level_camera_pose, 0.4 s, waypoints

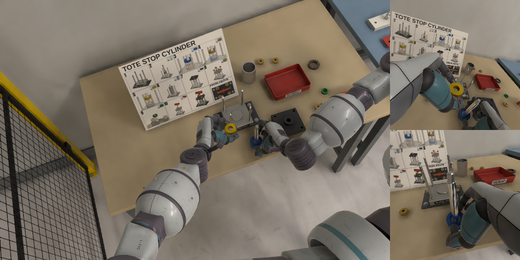R 77 1323 604, -57 82 6, 11 0 99, 25, tips 24 27 133, 25 89 135, 9 56 79. L -22 1144 576, 66 67 34, 47 -2 -88, 22, tips 22 -27 153, 23 -84 154, 9 -56 79. Base. Camera 1350, -11 89 45, 99 12 0
R519831401443582506511500599025t500500500i500500500m500500500 L494786394566567534547498412022t500500500i500500500m500500500 B500500500

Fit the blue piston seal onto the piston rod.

R519832401443582506511500599011t500504498i501494498m500499501 L494786394566567534547498412007t502477495i503522494m500501501
